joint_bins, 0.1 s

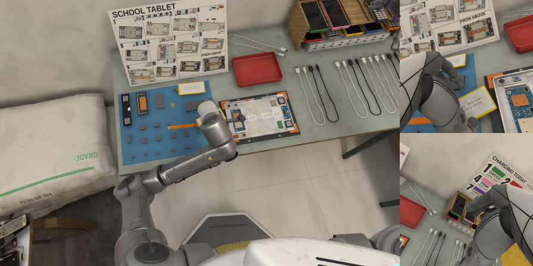R joints 82 81 -42 96 -95 92 -146, 592 -324 465, 0 0 -100, 100 0 0, 104, tips 9 -10 133, 25 112 135, 7 113 135, -11 113 131. L joints 30 23 -53 119 1 -99 90, 573 59 48, 12 -23 -97, -92 -38 -3, 34, tips 14 -16 125, 16 -85 126, 7 -47 80, -11 -44 71. Torso joints 732. Base. Camera 159 132 956, 36 -1 -93, -6 -100 -1

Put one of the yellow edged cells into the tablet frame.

128 128 128 128 128 128 128 255 128 128 128 128 128 128 128 128 128 128 128 128 127 129 129 128 129 128 129 84 128 128 128 128 128 128 128 128 128 128 128 128 127 128 128 128
